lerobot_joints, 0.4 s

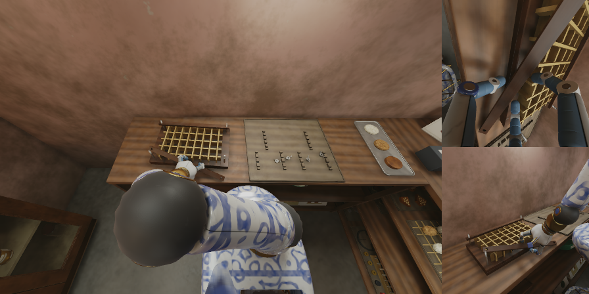R joints -100 34 -35 134 -73 20 166, 334 292 60, 63 -4 -78, 71 -38 59, 55, tips 0 -28 146, 34 20 147, -34 19 147. Torso joints 497. Base. Head 0 57. Camera 10 152 728, 54 0 -84, 0 -100 0
{"j1.pos": -100.4, "j2.pos": 34.3, "j3.pos": -35.0, "j4.pos": 134.3, "j5.pos": -73.4, "j6.pos": 19.7, "j7.pos": 166.2, "grip.pos": 39, "thumb_x.pos": 0.0, "thumb_y.pos": -28.2, "thumb_z.pos": 146.4, "index_x.pos": 34.1, "index_y.pos": 19.9, "index_z.pos": 146.7, "middle_x.pos": -34.4, "middle_y.pos": 19.4, "middle_z.pos": 147.0, "t1.pos": 497.2, "forward.pos": 0.0, "left.pos": 0.0, "turn_left.pos": 0.0, "pan.pos": 0.1, "tilt.pos": 57.3}

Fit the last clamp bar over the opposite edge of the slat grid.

{"j1.pos": -100.7, "j2.pos": 35.9, "j3.pos": -35.6, "j4.pos": 133.9, "j5.pos": -74.9, "j6.pos": 18.4, "j7.pos": 168.1, "grip.pos": 40, "thumb_x.pos": 0.0, "thumb_y.pos": -28.2, "thumb_z.pos": 146.4, "index_x.pos": 34.3, "index_y.pos": 20.1, "index_z.pos": 146.7, "middle_x.pos": -34.6, "middle_y.pos": 19.4, "middle_z.pos": 147.0, "t1.pos": 497.2, "forward.pos": 0.0, "left.pos": 0.0, "turn_left.pos": 0.0, "pan.pos": 0.2, "tilt.pos": 57.2}
